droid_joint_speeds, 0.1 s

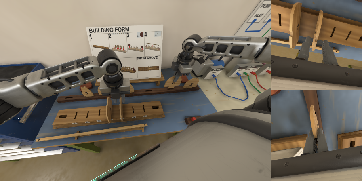R joints 89 84 -102 107 -94 78 -49, 368 -418 116, 0 1 -100, -96 29 0, 6. L joints 77 5 -86 97 78 -95 72, 354 -61 135, 0 0 -100, -32 -95 0, 28. Torso joints 485. Base. Head -25 52. Camera 108 -32 505, 56 -26 -78, -43 -91 0

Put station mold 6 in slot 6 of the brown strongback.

[-0.04, -0.25, 0.09, 0.49, -0.08, 0.08, -0.34, 1.00, 0.06, 0.28, 0.20, -0.10, 0.07, -0.11, 0.49, 0.75, 0.000, 0.000, 0.000, 0.00, 0.00, 0.00]
